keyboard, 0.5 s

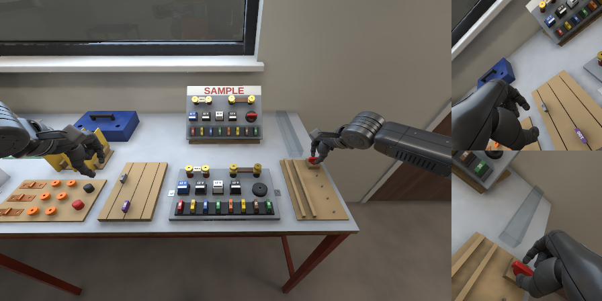R 317 467 469, 0 100 0, -1 0 100, 9, tips 15 29 124, 15 64 125, 6 43 74, -10 40 66, -22 39 60. L -336 358 328, 0 100 0, 1 0 -100, 19, tips 15 -23 124, 15 -71 126, 6 -43 74, -10 -40 66, -21 -39 59. Base. Head 0 40. Camera 517, 0 68 73, 100 0 0

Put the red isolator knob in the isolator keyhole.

R> x9 thumb 0 8 0 index 0 -7 0
